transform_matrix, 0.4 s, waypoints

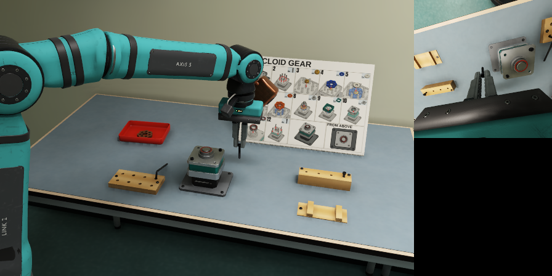R 515 -488 162, 0 0 -100, 11 99 0, 9. Camera -499 -557 749, 86 14 -49, 15 -99 -1
matrix: -0.994 0.107 -0.003 0.515 0.107 0.994 -0.002 -0.488 0.003 -0.002 -1.000 0.162; gripper: 0.009

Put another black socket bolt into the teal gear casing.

matrix: -0.994 0.106 -0.003 0.507 0.106 0.994 0.003 -0.432 0.004 0.003 -1.000 0.158; gripper: 0.000
